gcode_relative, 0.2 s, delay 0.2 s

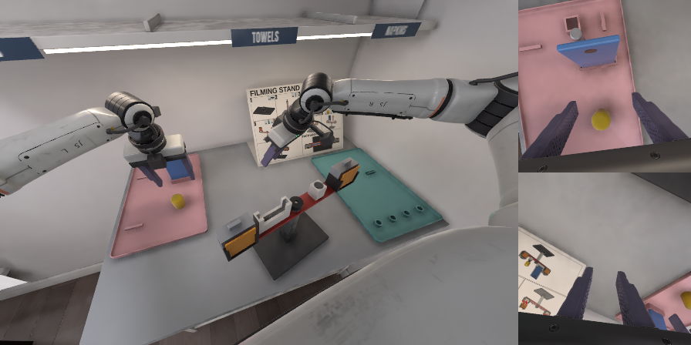R 522 -249 991, 39 17 -91, -38 92 1, 38. L 598 48 956, 23 -3 -97, -14 -99 0, 88. Base. Head -25 45. Camera 144 -34 1362, 64 -30 -71, -42 -91 0

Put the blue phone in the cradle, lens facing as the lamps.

T2 G91 G1 X18.3 Y-1.5 Z-7.1
